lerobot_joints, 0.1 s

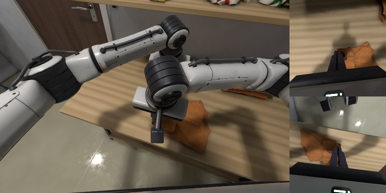R joints 79 22 -81 126 70 -105 -60, 359 -57 901, 25 -4 -97, 34 94 5, 4. L joints 80 -7 -77 66 62 -89 -129, 533 -118 901, 26 -10 -96, -34 -94 0, 3. Torso joints 333. Base. Head -3 52. Camera 145 -4 1295, 62 -3 -78, -5 -100 0
{"right_j1.pos": 78.6, "right_j2.pos": 22.0, "right_j3.pos": -81.1, "right_j4.pos": 126.0, "right_j5.pos": 70.0, "right_j6.pos": -105.1, "right_j7.pos": -59.9, "right_grip.pos": 3, "left_j1.pos": 79.8, "left_j2.pos": -7.4, "left_j3.pos": -76.8, "left_j4.pos": 66.3, "left_j5.pos": 62.0, "left_j6.pos": -88.6, "left_j7.pos": -129.2, "left_grip.pos": 3, "t1.pos": 332.6, "forward.pos": 0.0, "left.pos": 0.0, "turn_left.pos": 0.0, "pan.pos": -3.0, "tilt.pos": 51.6}

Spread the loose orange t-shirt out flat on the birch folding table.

{"right_j1.pos": 82.8, "right_j2.pos": 19.5, "right_j3.pos": -84.7, "right_j4.pos": 121.9, "right_j5.pos": 72.7, "right_j6.pos": -101.0, "right_j7.pos": -59.8, "right_grip.pos": 0, "left_j1.pos": 79.9, "left_j2.pos": -5.5, "left_j3.pos": -76.3, "left_j4.pos": 66.1, "left_j5.pos": 63.1, "left_j6.pos": -89.1, "left_j7.pos": -131.4, "left_grip.pos": 0, "t1.pos": 331.0, "forward.pos": 0.0, "left.pos": 0.0, "turn_left.pos": 0.0, "pan.pos": -2.9, "tilt.pos": 51.6}
